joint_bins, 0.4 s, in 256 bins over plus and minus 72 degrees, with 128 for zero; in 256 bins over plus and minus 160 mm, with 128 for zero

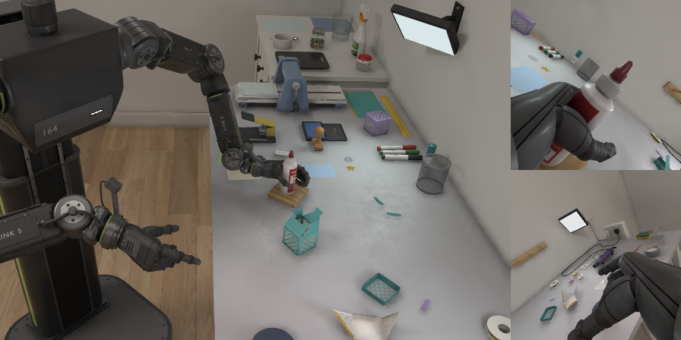R joints 41 49 -62 125 4 -43 135, 514 -45 1010, 32 87 -38, 94 -35 0, 61, tips 13 -11 103, 13 89 104, 5 37 62, -8 34 56, -18 32 51. L joints -22 65 -32 92 -73 -58 -129, 411 482 824, 96 -25 -11, -25 -97 -2, 49, tips 13 -9 104, 18 -70 106, 3 -70 105, -11 -71 102, -23 -72 92. Torso joints 743. Camera 1042 -528 1685, -50 65 -57, 76 64 6

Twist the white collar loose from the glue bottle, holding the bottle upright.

127 126 128 126 127 128 128 136 128 138 129 128 115 129 128 128 128 128 128 128 128 128 128 128 128 128 128 128 128 128 125 128 124 128 128 131 128 128 132 128 128 132 128 128 132 128 128
